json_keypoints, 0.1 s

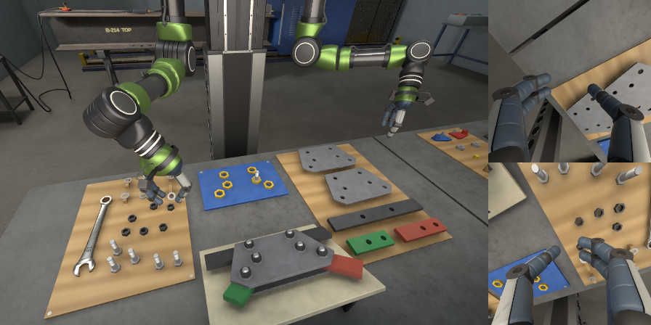R 470 -315 102, 0 -1 -100, -33 -94 1, 26, tips 0 -23 146, 12 21 147, -12 21 146. L 354 450 132, 0 0 -100, 82 -57 0, 55, tips 0 37 146, 12 -36 146, -12 -36 146. Base. Camera 890 -260 537, -74 24 -63, 28 96 4
{"right": {"points": [470.7, -313.7, 222.4, 478.0, -293.0, 102.2, 462.8, -336.9, 102.7], "thumb": [0.0, -22.6, 145.8], "index": [11.5, 20.9, 146.7], "middle": [-11.5, 21.1, 146.4]}, "left": {"points": [354.9, 450.1, 251.7, 385.2, 428.5, 131.5, 323.5, 471.8, 131.8], "thumb": [0.0, 36.5, 145.6], "index": [11.5, -35.9, 146.4], "middle": [-11.5, -35.9, 146.4]}, "base": [0.0, 0.0, 0.000]}

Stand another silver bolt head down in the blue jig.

{"right": {"points": [495.7, -381.0, 222.3, 501.9, -359.8, 102.1, 488.4, -403.8, 102.5], "thumb": [0.0, -21.9, 145.3], "index": [11.5, 20.3, 146.7], "middle": [-11.5, 21.3, 146.4]}, "left": {"points": [354.9, 450.1, 251.6, 385.1, 428.7, 131.5, 323.7, 471.8, 131.8], "thumb": [0.0, 36.5, 145.7], "index": [11.5, -35.6, 146.3], "middle": [-11.5, -35.6, 146.3]}}
